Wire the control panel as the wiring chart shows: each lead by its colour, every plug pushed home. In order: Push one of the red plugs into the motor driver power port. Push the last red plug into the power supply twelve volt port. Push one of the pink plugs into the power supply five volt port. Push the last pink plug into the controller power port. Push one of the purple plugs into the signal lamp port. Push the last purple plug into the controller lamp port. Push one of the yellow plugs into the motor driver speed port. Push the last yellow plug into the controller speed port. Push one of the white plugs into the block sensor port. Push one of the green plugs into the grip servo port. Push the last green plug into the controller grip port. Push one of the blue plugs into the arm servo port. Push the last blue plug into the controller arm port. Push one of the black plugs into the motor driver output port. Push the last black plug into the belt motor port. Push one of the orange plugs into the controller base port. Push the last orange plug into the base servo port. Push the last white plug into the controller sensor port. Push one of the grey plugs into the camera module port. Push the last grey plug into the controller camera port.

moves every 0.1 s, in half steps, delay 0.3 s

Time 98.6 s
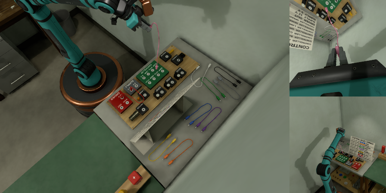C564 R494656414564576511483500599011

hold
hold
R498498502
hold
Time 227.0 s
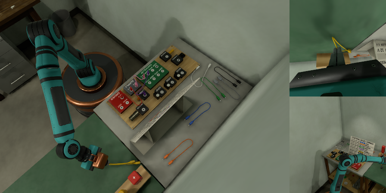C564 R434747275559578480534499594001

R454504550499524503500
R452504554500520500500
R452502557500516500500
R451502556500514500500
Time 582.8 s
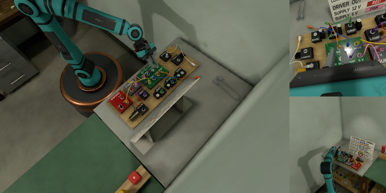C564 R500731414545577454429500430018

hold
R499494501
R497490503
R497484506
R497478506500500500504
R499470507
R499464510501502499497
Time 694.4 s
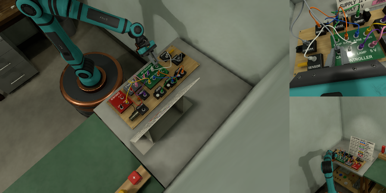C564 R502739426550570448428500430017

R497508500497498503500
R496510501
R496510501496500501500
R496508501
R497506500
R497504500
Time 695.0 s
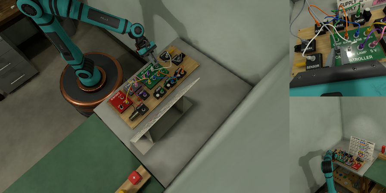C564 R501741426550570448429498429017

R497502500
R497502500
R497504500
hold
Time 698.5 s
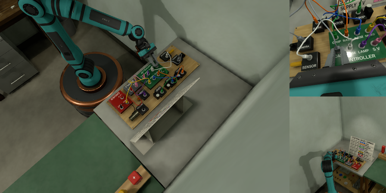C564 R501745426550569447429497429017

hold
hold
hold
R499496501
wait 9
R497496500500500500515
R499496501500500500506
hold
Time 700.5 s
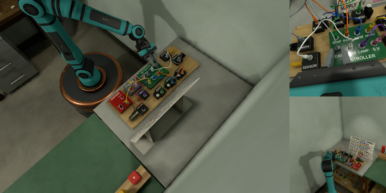C564 R501745426549569447429497430023

R493488504
R489480509
R486474511
R482468516
R483466517
R483464517
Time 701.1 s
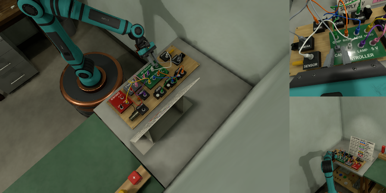C564 R501743427549569447429497430023

R483462517500500500505
R480456517
R480452520500500500511
R479452521503500503500
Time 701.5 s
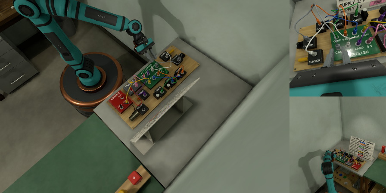C564 R498737430549569447429497430023

R477450523504500504521
R477450523510500507500
R477450523511500511523
R479448524514500514500
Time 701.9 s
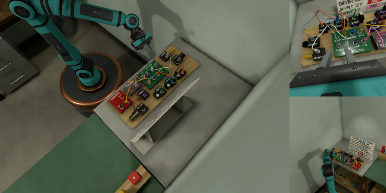C564 R494729433549570448429497430050

R476452524514500514521
R477454523514500514500
R479458521514500514508
R483466517511500511500
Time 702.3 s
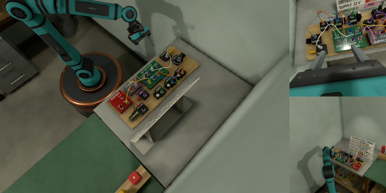C564 R491720438543577453429497429093

R487474513507500507500
hold
R497492503501500501500
hold
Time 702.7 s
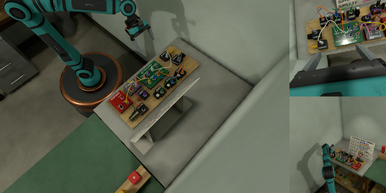C564 R487713441537584460430497429110

hold
hold
hold
hold
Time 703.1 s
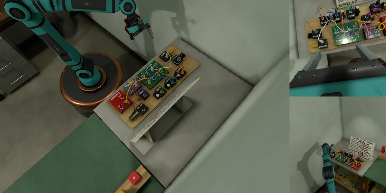C564 R487712441536584460430497429110

hold
hold
hold
hold
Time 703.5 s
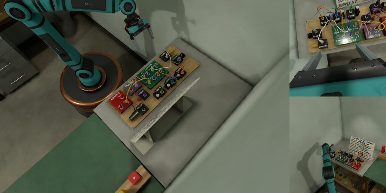C564 R487712441536584460430497429110

hold
hold
hold
hold
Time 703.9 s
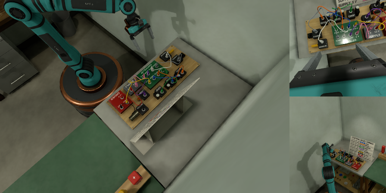C564 R487712441536584460430497429110

done
